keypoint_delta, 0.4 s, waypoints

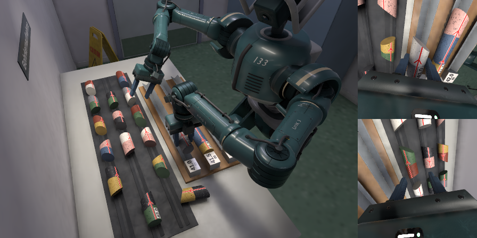R -164 621 784, -44 88 -19, -80 -48 -35, 56. L 11 641 552, -1 100 1, 92 1 38, 41. Base. Camera 732, -1 70 72, 100 1 0

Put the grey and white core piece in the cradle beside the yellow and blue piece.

R500501500 L502505501491500496509500503 B500500500
